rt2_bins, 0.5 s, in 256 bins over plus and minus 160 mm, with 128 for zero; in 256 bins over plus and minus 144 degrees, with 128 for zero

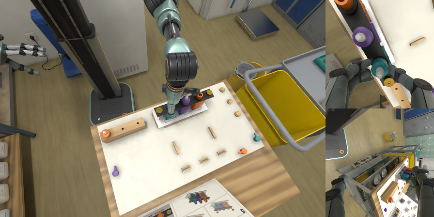R 188 -76 196, -3 76 -65, 1 65 76, 126, tips 0 -75 146, 12 74 147, -12 74 147. L 435 424 157, 0 0 -100, 95 -30 0, 35, tips 0 26 145, 12 -25 147, -12 -26 146. Base. Camera 660 321 692, -37 11 -92, 18 98 5

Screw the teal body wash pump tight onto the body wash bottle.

0 128 128 128 128 128 128 0 128 128 128 128 128 128 128 128 128 128 128 128 128 128 129 205 128 125 128 128 131 128 128 131 128 128 128 128
